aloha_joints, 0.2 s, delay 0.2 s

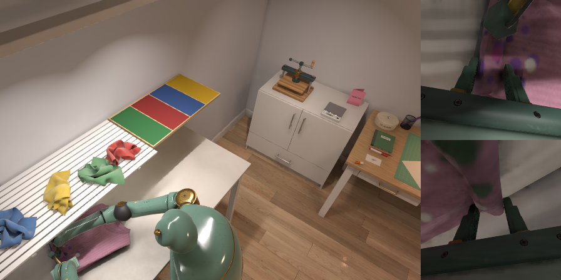R joints 89 5 -68 35 52 -90 -61, 784 -225 849, 50 -43 -75, 80 56 22, 39. L joints 101 6 -100 60 107 -52 12, 677 -67 849, 33 -47 -82, -82 -57 -1, 40. Torso joints 215. Base. Camera 154 550 2302, -11 -70 -70, -99 8 8
[1.758, 0.098, -1.742, 1.042, 1.859, -0.908, 0.217, 0.36, 1.552, 0.092, -1.185, 0.617, 0.903, -1.562, -1.064, 0.36, 0.215, 0.000, 0.000, 0.000]

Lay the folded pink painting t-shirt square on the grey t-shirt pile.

[1.803, 0.117, -1.729, 1.052, 1.863, -0.950, 0.219, 0.42, 1.574, 0.084, -1.180, 0.643, 0.871, -1.550, -1.007, 0.42, 0.215, 0.000, 0.000, 0.000]
